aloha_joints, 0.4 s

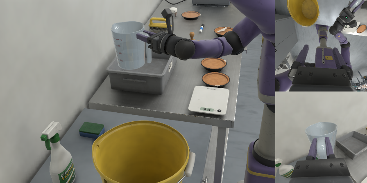R joints 32 10 -51 95 -57 -81 -107, 467 -95 471, 89 -45 2, -45 -89 0, 22. L joints 133 22 -91 73 125 -115 58, 320 75 702, 0 0 -100, 0 -100 0, 68. Torso joints 736. Camera 139 945 942, 28 -79 -54, -95 -29 -6
[2.313, 0.389, -1.580, 1.271, 2.183, -2.007, 1.018, 1.00, 0.564, 0.173, -0.883, 1.658, -0.987, -1.410, -1.873, 0.32, 0.736]

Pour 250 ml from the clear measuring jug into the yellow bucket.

[2.313, 0.389, -1.580, 1.270, 2.183, -2.007, 1.018, 1.00, 0.533, 0.194, -0.931, 1.733, -0.983, -1.359, -1.881, 0.00, 0.736]
